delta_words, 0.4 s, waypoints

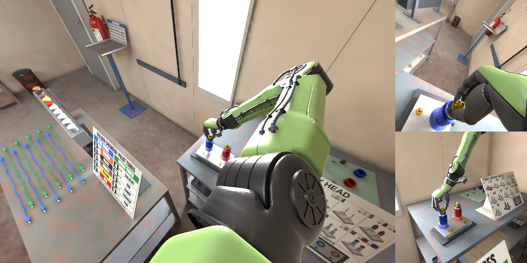R 66 654 519, 1 100 0, -69 1 73, 14, tips 14 30 125, 24 58 125, 7 59 125, -10 42 58. Base. Head -52 50. Camera 1641, 0 77 64, 100 0 0

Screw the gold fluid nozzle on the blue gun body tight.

R right 1 up 1 away 1 tipnear 1 cw 14 tipleft 1 close 14t503508498i499497499m500497499r500501498 B500500500
